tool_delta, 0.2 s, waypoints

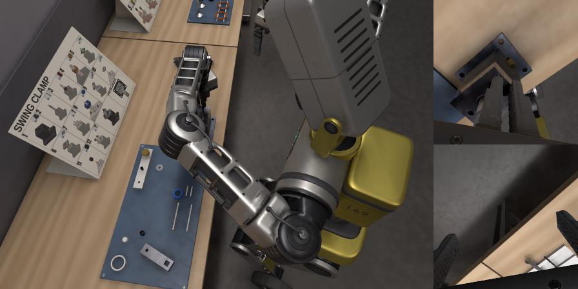R 150 664 765, 0 100 0, -65 0 -76, 110. L -73 788 612, 0 100 0, 87 0 49, 9. Base. Camera 898, -2 87 50, 100 2 0

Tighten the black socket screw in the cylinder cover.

R500500500 L500503500500500551492 B500500500
